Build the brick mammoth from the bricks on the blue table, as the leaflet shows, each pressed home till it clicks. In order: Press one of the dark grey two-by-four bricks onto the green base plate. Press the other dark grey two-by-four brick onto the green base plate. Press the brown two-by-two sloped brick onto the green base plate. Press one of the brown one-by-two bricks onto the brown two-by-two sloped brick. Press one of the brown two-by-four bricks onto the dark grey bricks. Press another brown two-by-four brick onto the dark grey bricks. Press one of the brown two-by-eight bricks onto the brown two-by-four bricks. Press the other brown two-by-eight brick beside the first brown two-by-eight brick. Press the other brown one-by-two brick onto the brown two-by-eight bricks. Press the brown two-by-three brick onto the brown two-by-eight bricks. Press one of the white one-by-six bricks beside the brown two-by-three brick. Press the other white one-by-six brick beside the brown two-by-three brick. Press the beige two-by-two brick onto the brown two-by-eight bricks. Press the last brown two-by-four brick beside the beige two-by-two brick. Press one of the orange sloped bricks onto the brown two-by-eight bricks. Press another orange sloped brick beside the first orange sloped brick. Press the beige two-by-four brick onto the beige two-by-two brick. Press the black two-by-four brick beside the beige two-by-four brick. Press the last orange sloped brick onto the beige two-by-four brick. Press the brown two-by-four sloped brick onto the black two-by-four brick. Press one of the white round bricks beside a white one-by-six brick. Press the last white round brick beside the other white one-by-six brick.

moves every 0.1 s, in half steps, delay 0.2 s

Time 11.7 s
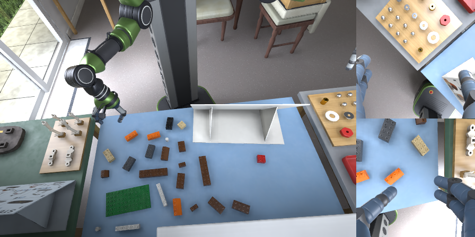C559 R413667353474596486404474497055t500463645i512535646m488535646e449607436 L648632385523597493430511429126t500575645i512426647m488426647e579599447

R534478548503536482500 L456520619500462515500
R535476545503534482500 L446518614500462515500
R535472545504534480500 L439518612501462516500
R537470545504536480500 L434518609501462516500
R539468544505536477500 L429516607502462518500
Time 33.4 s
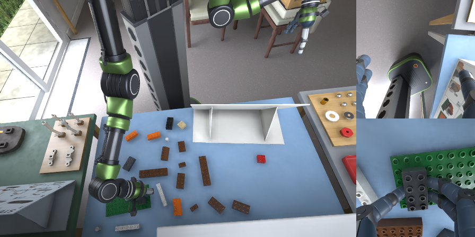C559 R440710282495600500401495484025t500479644i512521646m488521646e442618356 L617654433500600500503500400126t500575645i512426647m488426647e534622450

R498500498
R498502500
R498504500
R500506502
R500508502
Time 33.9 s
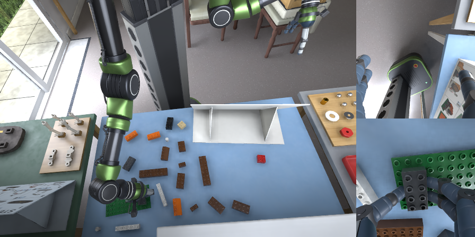C559 R440711282495600500401495484025t500479644i512521646m488521646e442617355 L617654433500600500503500400126t500575645i512426647m488426647e534622450

R498506502
hold
hold
hold
hold
R498506504
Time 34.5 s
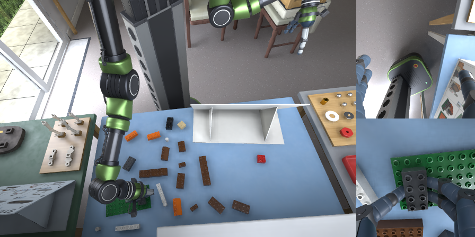C559 R440711282495600500401495484025t500479644i512521646m488521646e442617355 L617655433500600500503500400126t500575645i512426647m488426647e534622450

R498504504
R496502502
hold
R496504502
R498506502
hold
R498508502
R496506504
R492504504
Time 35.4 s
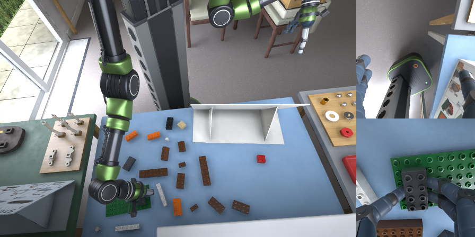C559 R440711281495600500401495484025t500479644i512521646m488521646e441617355 L617655433500600500503500400126t500575645i512426647m488426647e534622450

hold
R492500506
R494500508
hold
R498498508t500524491i500477490m500477490
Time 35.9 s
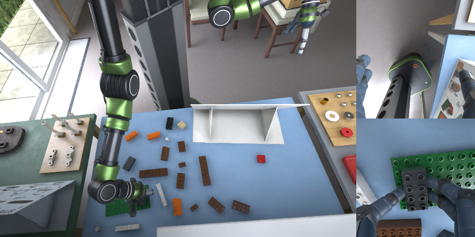C559 R440711282495600500401495484025t500479644i512521646m488521646e441617355 L617655433500600500503500400126t500575645i512426647m488426647e534622450

R500500508
R502502504
R502504502
R502504500
hold
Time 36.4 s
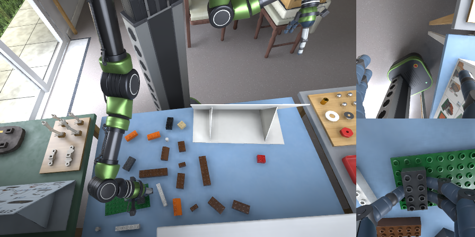C559 R439710283495600500401495484025t500479645i512521646m488521646e441618356 L617654433500600500503500400126t500575645i512426647m488426647e534622450

R504504500
R506500502
hold
R504500502
R504498502
R502500502
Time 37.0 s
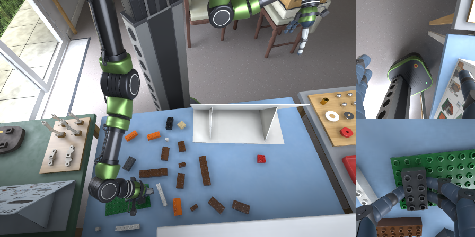C559 R440710283495600500401495484025t500479645i512521646m488521646e442618356 L617655433500600500503500400126t500575645i512426647m488426647e534622450

R500502502
R500504502
R498504502
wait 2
R500502502
R502500500
R500500500
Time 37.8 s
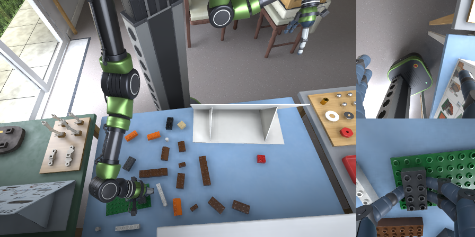C559 R440710283495600500401495484025t500478645i512520646m488521646e442618356 L617655433500600500503500400126t500575645i512426647m488426647e534622450

R502498500
R502498498
R502498496
R500496494
R500498496
R500502498
R500504500
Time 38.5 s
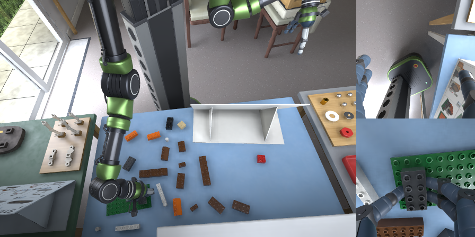C559 R441710282495600500401495484025t500478645i512520645m488520645e442617356 L617654433500600500503500400126t500575645i512426647m488426647e534622450

R500506502
R500508502
R498506504
hold
R498502502
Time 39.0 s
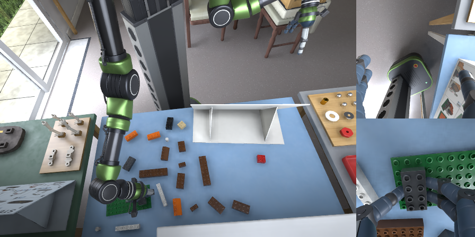C559 R441710282495600500401495484025t500478645i512520645m488520645e442617355 L617654434500600500503500400126t500575645i512426647m488426647e534622450

R496502502
hold
R494500502
R494500502
R492498502i500479492m500479492
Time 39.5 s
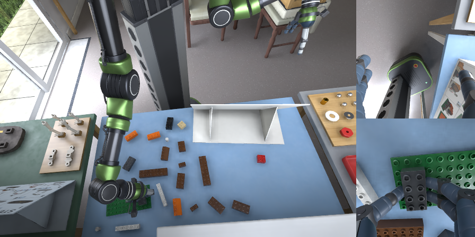C559 R441710281495600500401495484025t500478645i512520645m488520645e442617355 L617655433500600500503500400126t500575645i512426647m488426647e534622450

hold
R496500502t500526489
R498502502
R500504502
R500506502
hold
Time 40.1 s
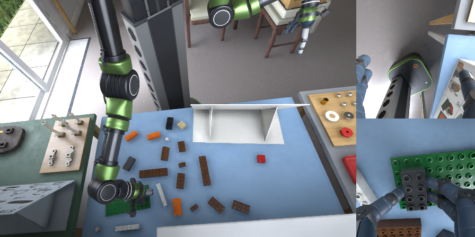C559 R440710282495600500401495484025t500478645i512520645m488520645e441617355 L617654433500600500503500400126t500575645i512426647m488426647e534622450

hold
R500504500
R498502502
R498502504
R496500504
R496498506
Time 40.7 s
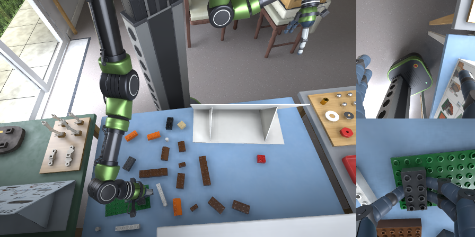C559 R440710282495600500401495484025t500478645i512520646m488520646e441617355 L617655433500600500503500400126t500575645i512426647m488426647e534622450

R498500506
R498498506
R498498506
R498500506
R500502504
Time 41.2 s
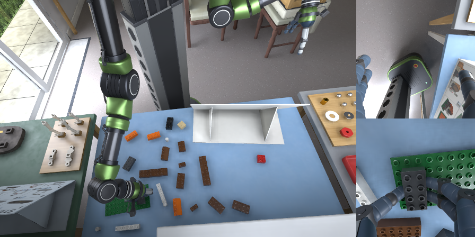C559 R439710282495600500401495484025t500478645i512520646m488520646e441617356 L617654433500600500503500400126t500575645i512426647m488426647e534622450

R500504502
R500506502
hold
R500506500
R502502500
R504502502
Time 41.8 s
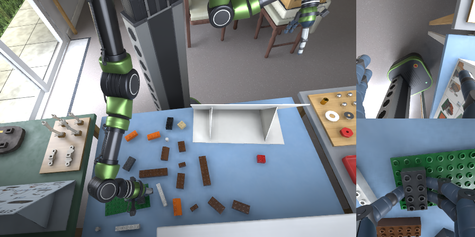C559 R439710283495600500401495484025t500478645i512521646m488521646e441617356 L617654433500600500503500400126t500575645i512426647m488426647e534622450

hold
R504498504
R506498504
hold
R504496500
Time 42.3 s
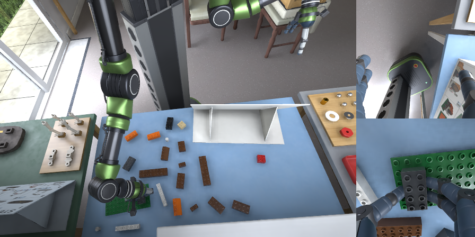C559 R440710283495600500401495484025t500478645i512521646m488521646e442618356 L617655433500600500503500400126t500575645i512426647m488426647e534622450

R502498500
R502502500
R500504500
R500506500
R500508502
R498506500
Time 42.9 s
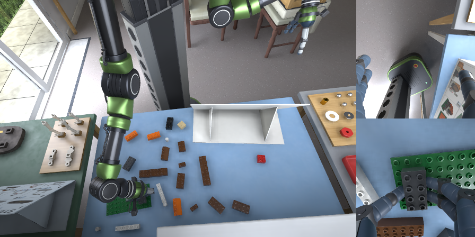C559 R441710283495600500401495484025t500478645i512521646m488521646e442618356 L617654433500600500503500400126t500575645i512426647m488426647e534622450

R496504500
R498502498
hold
R498500496
R496498494
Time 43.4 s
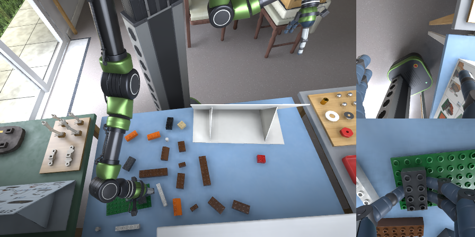C559 R441711283495600500401496484025t500478645i512521646m488521646e442617356 L617655433500600500503500400126t500575645i512426647m488426647e534622450

R494500496
R494498500
hold
hold
R498502504
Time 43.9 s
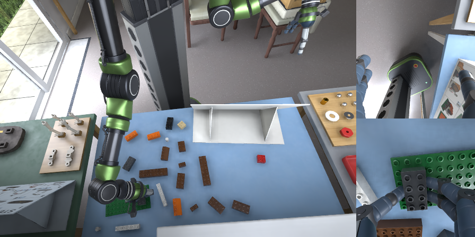C559 R440710282495600500401495484025t500478645i512521646m488521646e442617355 L617654433500600500503500400126t500575645i512426647m488426647e534622450

R500504502
R500508502
hold
hold
R502504504
R502502504
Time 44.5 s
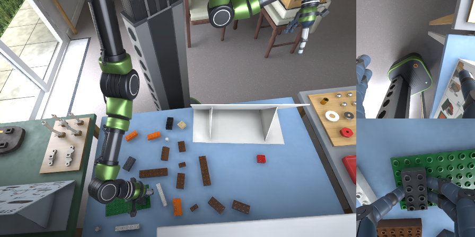C559 R440711282495600500401495484025t500479645i512521646m488521646e441617355 L617654433500600500503500400126t500575645i512426647m488426647e534622450

R500502504
R500500506
R502498506
R502500506
R502498504
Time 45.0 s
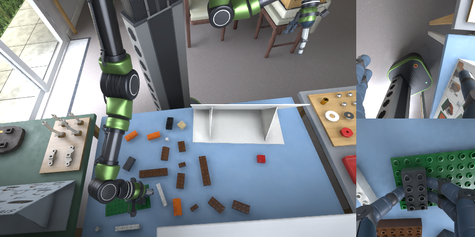C559 R440710282495600500401495484025t500478645i512521646m488521646e442617356 L617655433500600500503500400126t500575645i512426647m488426647e534622450

R500498502
R498500500
R498502500
R498504500
R498506500
hold
R496504498
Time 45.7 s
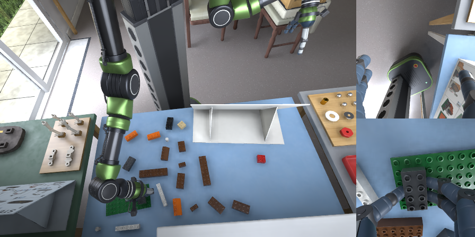C559 R440710282495600500401495484025t500478645i512521646m488521646e442617356 L617654433500600500503500400126t500575645i512426647m488426647e534622450

R496502498
R498500498
R498500500
R498498500
R498498502
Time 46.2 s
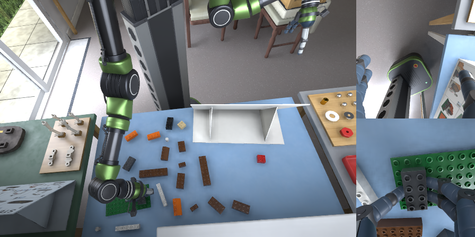C559 R440710282495600500401495484025t500478645i512521646m488521646e442617355 L617655433500600500503500400126t500575645i512426647m488426647e534622450

R500502504
R500504504
R500506504
hold
R502506504
R502504506
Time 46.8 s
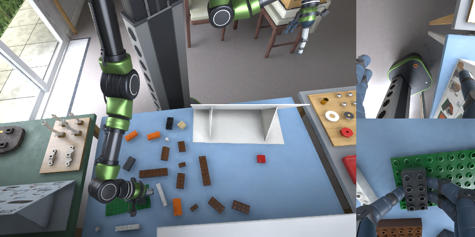C559 R440710282495600500401495484025t500479645i512521646m488521646e442617356 L617654433500600500503500400126t500575645i512426647m488426647e534622450

R502502506
R502502504
R502500504
R502498504
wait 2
R500498502
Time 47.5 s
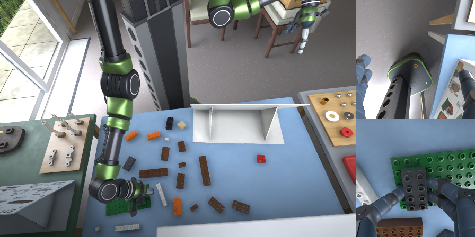C559 R440710282495600500401495484025t500479645i512521646m488521646e442618356 L617655433500600500503500400126t500575645i512426647m488426647e534622450

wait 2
R498502502500500498500
R498506502500500496500
R498512502500500494500
R498516502502500494500
R498518502502500494500
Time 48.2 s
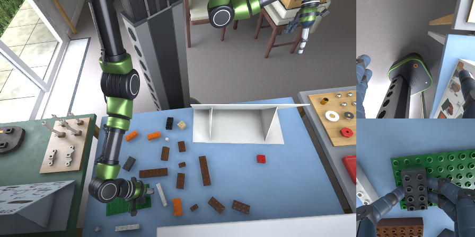C559 R440711282496600500401496484025t500479645i512521646m488521646e442617356 L617654433500600500503500400126t500575645i512426647m488426647e534622450

R498518502
R498518502
R498520502t500527488i500479493m500479493
R498520502500500502500
hold
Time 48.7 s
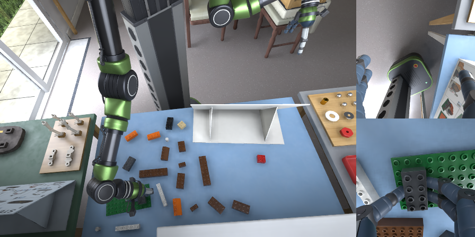C559 R440711282500600501401500484025t500479644i512521646m488521646e440617354 L617655434500600500503500400126t500575645i512426647m488426647e534622450

R498518502
hold
hold
R498520502
hold
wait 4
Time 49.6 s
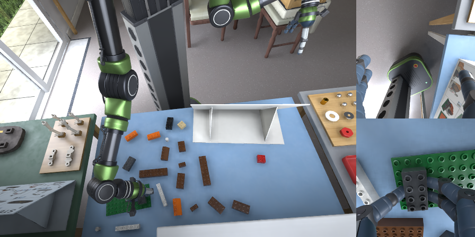C559 R440711282500600500401500484025t500479644i512521646m488521646e441617354 L618655434500600500503500400126t500575645i512426647m488426647e534622450

R498524502
R498526502
R498528502
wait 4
R498530502
hold
R498528502
hold
hold
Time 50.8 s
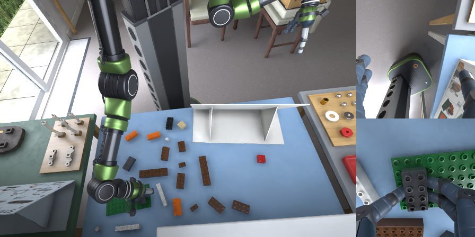C559 R440711282499600500401499484025t500479644i512521646m488521646e440617353 L617655434500600500503500400126t500575645i512426647m488426647e534622450

hold
hold
hold
R498530502
R498534502
hold
R498536502
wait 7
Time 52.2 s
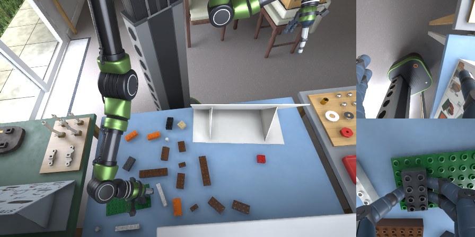C559 R440711282500600500401500484025t500479644i512521645m488521645e440616353 L617655434500600500503500400126t500575645i512426647m488426647e534622450

R498538502
hold
R498536502
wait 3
R498528504t500514495i500489497m500489497
R500520504t500501500i500499500m500499500
R500512504t500499500i500501500m500501500
R500504504t500497501i500503501m500503501
R500496504i500503501m500503501
R500490504
